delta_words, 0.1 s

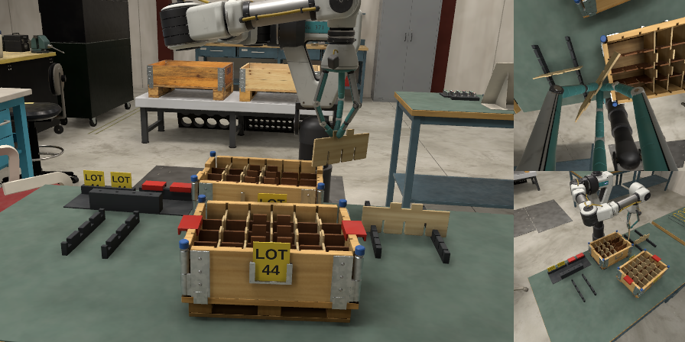R 192 264 1114, 2 100 -1, -65 2 76, 1, tips 0 -9 199, 4 4 199, -5 4 199. Base. Camera 507, 1 31 95, 100 -2 0

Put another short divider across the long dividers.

R left 74 up 12 away 2 ccw 24 close 1t500509497i491494496m508494497 B500500500
